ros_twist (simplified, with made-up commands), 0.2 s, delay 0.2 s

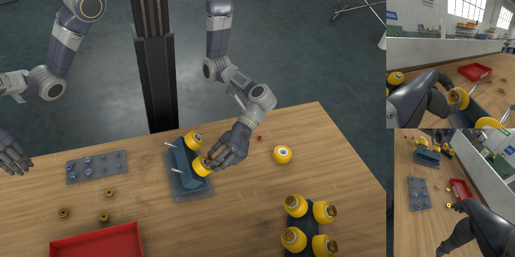R 389 -492 153, 0 1 -100, 71 70 0, 96, tips 15 -12 123, 21 106 124, 4 106 125, -13 107 122, -28 104 102. L 525 61 129, 0 -71 -71, -94 25 -25, 38, tips 15 -20 124, 24 -73 126, 7 -73 125, -10 -40 66, -21 -39 60. Base. Camera 1010 -122 870, -63 16 -76, 25 97 0

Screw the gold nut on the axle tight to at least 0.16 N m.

right_twist: {linear: {x: 0.000, y: 0.000, z: 0.000}, angular: {x: 0.00, y: 0.00, z: 0.00}}
right_gripper: {position: 0.096}
right_thumb: {thumb_x: 0.000, thumb_y: 0.000, thumb_z: 0.000}
right_index: {index_x: 0.000, index_y: 0.000, index_z: 0.000}
right_middle: {middle_x: 0.000, middle_y: 0.000, middle_z: 0.000}
right_ring: {ring_x: 0.000, ring_y: 0.000, ring_z: 0.000}
right_little: {little_x: 0.000, little_y: 0.000, little_z: 0.000}
left_twist: {linear: {x: 0.004, y: -0.002, z: -0.003}, angular: {x: 0.00, y: 1.23, z: 1.22}}
left_gripper: {position: 0.038}
left_thumb: {thumb_x: 0.000, thumb_y: 0.000, thumb_z: 0.000}
left_index: {index_x: 0.000, index_y: 0.000, index_z: 0.000}
left_middle: {middle_x: 0.000, middle_y: 0.000, middle_z: 0.000}
left_ring: {ring_x: 0.000, ring_y: 0.000, ring_z: 0.000}
left_little: {little_x: 0.000, little_y: 0.000, little_z: 0.000}
cmd_vel: {linear: {x: 0.000, y: 0.000}, angular: {z: 0.00}}
